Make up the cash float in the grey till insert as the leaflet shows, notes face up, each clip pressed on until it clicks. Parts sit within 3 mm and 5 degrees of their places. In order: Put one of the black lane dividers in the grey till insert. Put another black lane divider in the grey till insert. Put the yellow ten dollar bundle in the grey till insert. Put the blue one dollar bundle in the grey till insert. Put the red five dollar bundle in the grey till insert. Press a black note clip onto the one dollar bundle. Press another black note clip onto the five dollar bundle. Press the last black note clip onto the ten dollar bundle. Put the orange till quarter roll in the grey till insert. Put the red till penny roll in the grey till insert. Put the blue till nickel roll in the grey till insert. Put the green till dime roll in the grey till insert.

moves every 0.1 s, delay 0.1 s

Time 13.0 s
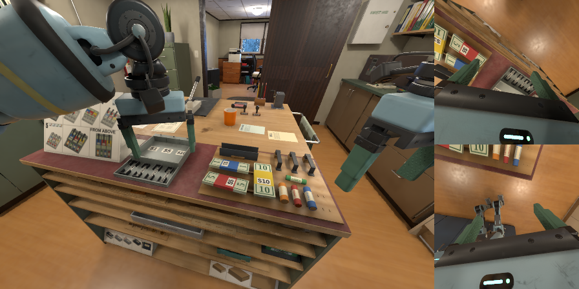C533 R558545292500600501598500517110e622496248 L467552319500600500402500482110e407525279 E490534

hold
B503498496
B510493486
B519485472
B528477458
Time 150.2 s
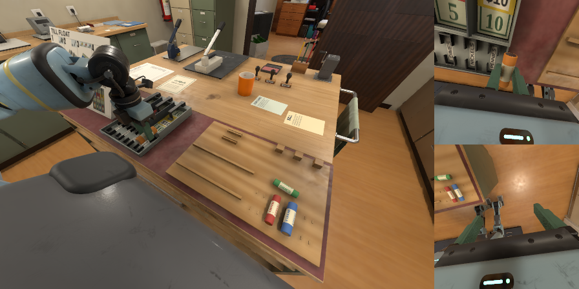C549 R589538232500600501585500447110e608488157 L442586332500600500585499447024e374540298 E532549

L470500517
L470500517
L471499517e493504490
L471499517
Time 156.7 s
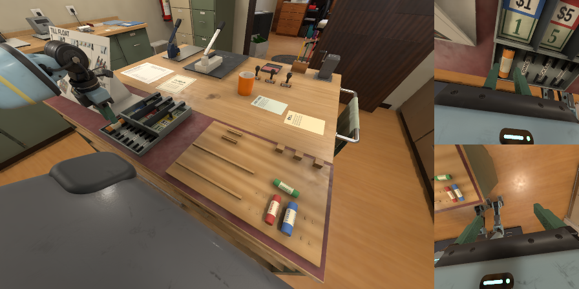C549 R587543237500600501585500447110e605494162 L399593359500600500586500448031e364547291 E532549

L526494484
L529498482
L531500482500500500500
L532501482
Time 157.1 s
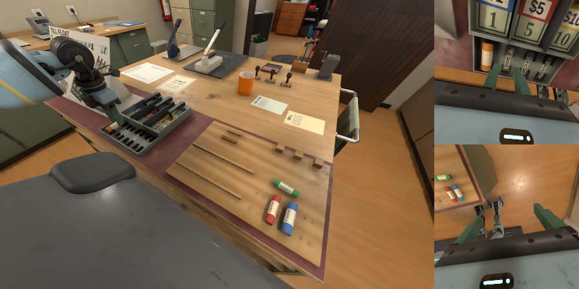C549 R587543237500600501585500447110e605494162 L410591352500600500586500448031e364547291 E532549

L532500482
L531499482
L531500482
L531500482
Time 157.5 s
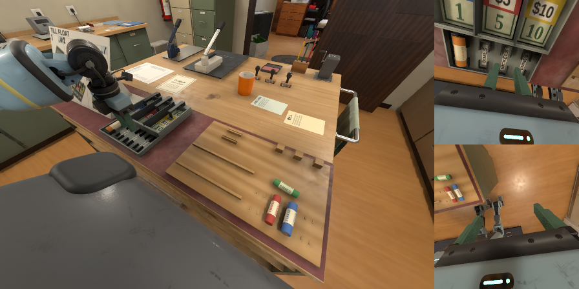C549 R587543237500600501585500447110e605494162 L424590345500600500586500448031e366546294 E532549

L532500481
L532500481
L532500481
L531500481
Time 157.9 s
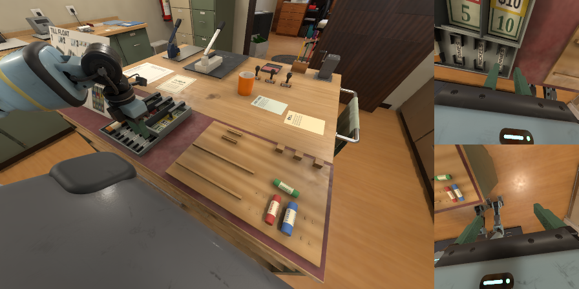C549 R587543237500600501585500447110e605494162 L438591337500600500586500448031e370546300 E532549

L531500482e515494519
L531500482
Re500499500 L531500482e519492521
L531501481
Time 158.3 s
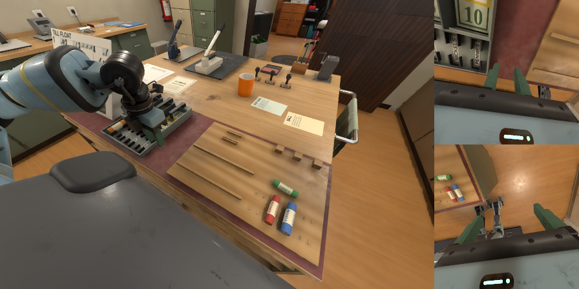C549 R589543234500600501585500448110e607492159 L453590325500600500586500448031e378543305 E532549

L532498482
L532500481500501500503
Re500501500 L532500482e529492522
L532500482500500499497
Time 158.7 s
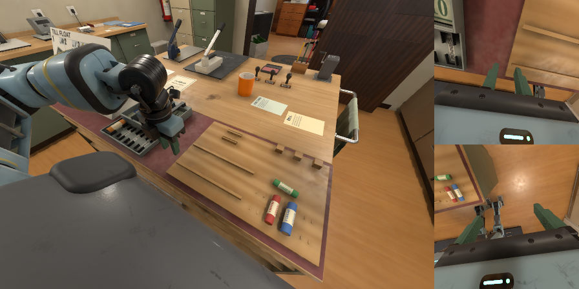C549 R589542234500600501585500448110e607492159 L467589317500600500585501448034e388540315 E532549

L531499482
L531500481
L531501481
L531500482e539492515
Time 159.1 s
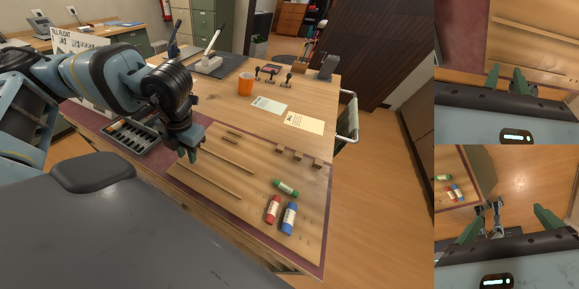C549 R589539232500600501585500447110e608488157 L482586308500600501585500447031e405534323 E532549

L531500482
L532500482
L532500482
L531499482500500500503e542493507
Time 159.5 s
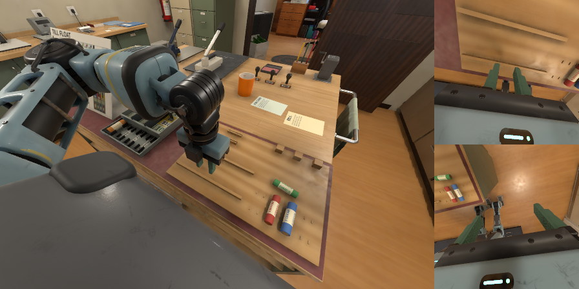C549 R589542234500600501585500448110e607492159 L494590301500600501585500448031e421535330 E532549

L531500481
L531500481
L532499482
L531500483500500500503
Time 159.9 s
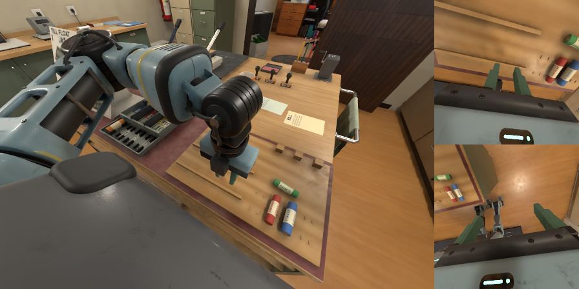C549 R589538231500600501585500447110e607488157 L509585292500600501585500447031e441529331 E532549

L532500482500500500496e540495495
L532500481
L531500481
L530502481
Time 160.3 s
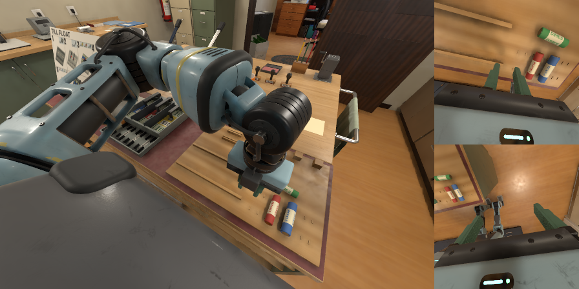C549 R589539232500600501585500447110e607488157 L523586284499600501585501448030e459527329 E532549

L528506483
L524510486
L518511490
L513509492
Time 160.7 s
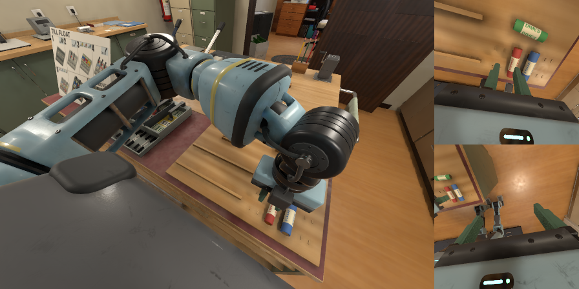C549 R589539232500600501585500447110e607488157 L534589277499600501585501447030e473529325 E532549

L507505495
L502502499
hold
hold
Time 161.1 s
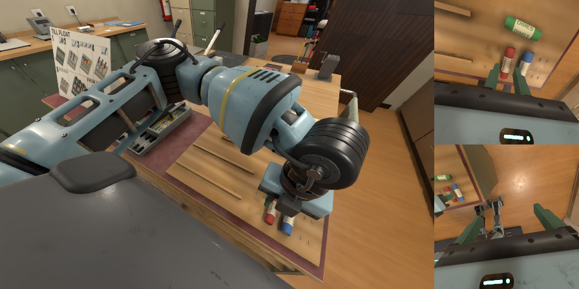C549 R589539232500600501585500447110e607488157 L537591276500600501585501448030e477530323 E532549

hold
L501501500499500500503
L501503501499500500497
L501505502
L501506502
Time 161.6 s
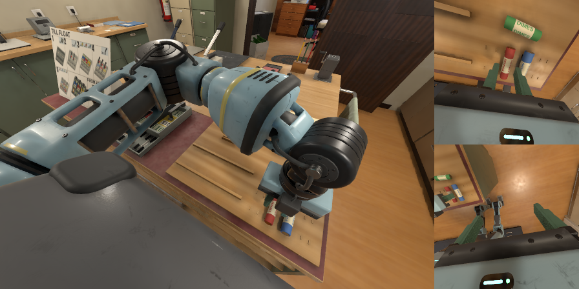C549 R589539232500600501585500447110e608488157 L537591276500600500585500447033e477531323 E532549

L501507501
L500508501500500499504
L500508501
L500508500
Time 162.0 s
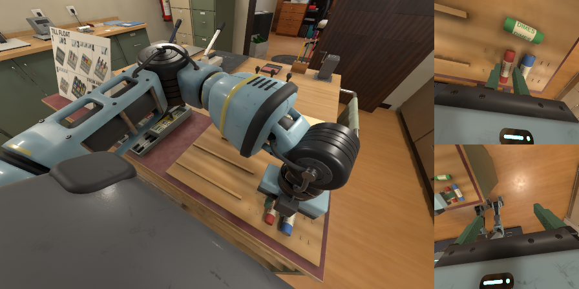C549 R589539232500600501585500447110e608488157 L537594276500600500585500447027e477533324 E532549

L500506499
L500504500
L500502500
hold
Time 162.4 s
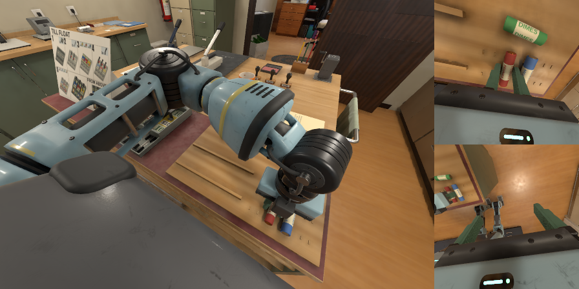C549 R589539232500600501585500447110e608488157 L537597276501600500585499447027e477534324 E532549

hold
L500500500500501500474
hold
hold
